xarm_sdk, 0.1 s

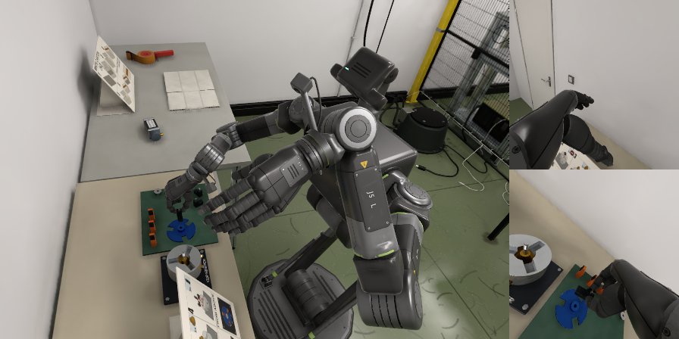R 483 -209 945, 3 -1 -100, 99 -15 3, 4, tips 15 33 124, 16 59 125, 7 45 63, -10 43 56, -22 42 51. L 498 188 1419, 60 -48 -64, -73 -66 -20, 96, tips 15 12 123, 21 -106 124, 4 -106 125, -13 -107 122, -28 -104 102. Base. Camera 653 534 1818, -38 -63 -67, -89 46 7
right.set_servo_cartesian([482.8, -208.6, 945.2, 178.1, 0.2, 81.4])
right.set_gripper_position(37)
right.move_thumb(15.4, 32.8, 123.7)
right.move_index(15.8, 59.1, 124.7)
right.move_middle(6.7, 45.0, 62.8)
right.move_ring(-10.1, 43.1, 55.8)
right.move_little(-22.0, 42.2, 50.7)
left.set_servo_cartesian([498.1, 187.9, 1419.4, -162.8, -48.0, -60.8])
left.set_gripper_position(850)
left.move_thumb(15.0, 12.0, 123.1)
left.move_index(21.1, -105.6, 124.2)
left.move_middle(4.0, -106.2, 125.3)
left.move_ring(-12.6, -106.9, 121.5)
left.move_little(-28.2, -104.4, 102.2)
base.move(0.0, 0.0, 0.0)

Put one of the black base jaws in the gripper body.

right.set_servo_cartesian([488.0, -149.9, 954.9, 177.6, 0.6, 68.9])
right.set_gripper_position(0)
right.move_thumb(16.2, 41.8, 121.2)
right.move_index(17.1, 50.1, 121.8)
right.move_middle(6.6, 45.1, 62.8)
right.move_ring(-10.2, 43.5, 55.7)
right.move_little(-21.6, 42.2, 50.6)
left.set_servo_cartesian([498.4, 188.4, 1419.3, -162.8, -48.0, -60.8])
base.move(-0.2, -0.1, 0.0)
